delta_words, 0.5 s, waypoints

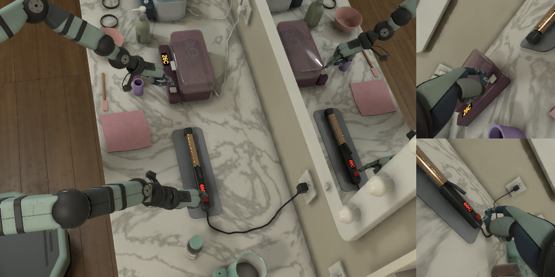R 119 1398 540, 17 98 4, 96 -18 22, 0, tips 28 66 79, 24 92 102, 5 33 54, -8 31 50. L -3 1386 968, 17 98 4, -96 18 -22, 0, tips 27 -65 79, 24 -92 103, 4 -34 54, -8 -32 49. Camera 1461, 11 87 48, 99 -12 0

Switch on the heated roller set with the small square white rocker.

R left 3 up 9t500500500i500499500m500500500r500500501 L left 4 up 11 near 1 tipaway 0i500499499m500500500r500500500
